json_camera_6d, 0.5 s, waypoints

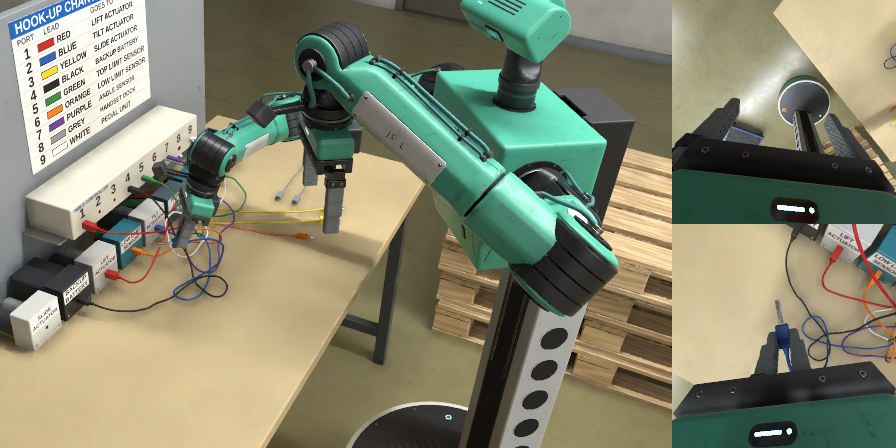R -324 31 1629, -39 82 42, -30 -55 78, 15. L -21 -33 1059, -8 83 56, -25 -56 79, 110. Base. Camera 1968, 8 -83 -56
{"right": {"position": [-0.324, 0.031, 1.629], "rotation": [-0.869, -0.176, -0.462, -0.302, -0.550, 0.778], "gripper": 0.015}, "left": {"position": [-0.021, -0.033, 1.059], "rotation": [-0.965, 0.079, -0.250, -0.251, -0.559, 0.790], "gripper": 0.110}, "base": [0.000, 0.000, 0.000]}

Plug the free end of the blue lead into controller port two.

{"right": {"position": [-0.392, -0.003, 1.681], "rotation": [-0.889, -0.456, -0.038, 0.234, -0.525, 0.818], "gripper": 0.000}, "left": {"position": [-0.022, -0.033, 1.059], "rotation": [-0.965, 0.079, -0.251, -0.251, -0.559, 0.791], "gripper": 0.110}, "base": [0.000, 0.000, 0.000]}
